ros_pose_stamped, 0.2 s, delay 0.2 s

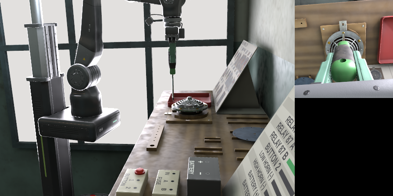R 506 -62 231, 0 0 -100, -24 97 0, 31. Base. Camera 893 -1253 378, -38 90 -23, 92 38 -4
pose: {position: {x: 0.5056, y: -0.0620, z: 0.2310}, orientation: {x: 0.123, y: -0.992, z: -0.001, w: 0.001}}
gripper: {position: 0.0314}
base: {forward: 0.0000, left: 0.0000, turn_left: 0.000}

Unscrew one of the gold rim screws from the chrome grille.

pose: {position: {x: 0.5056, y: -0.0610, z: 0.2183}, orientation: {x: 0.267, y: -0.964, z: -0.001, w: 0.001}}
gripper: {position: 0.0214}
base: {forward: 0.0001, left: -0.0001, turn_left: 0.000}
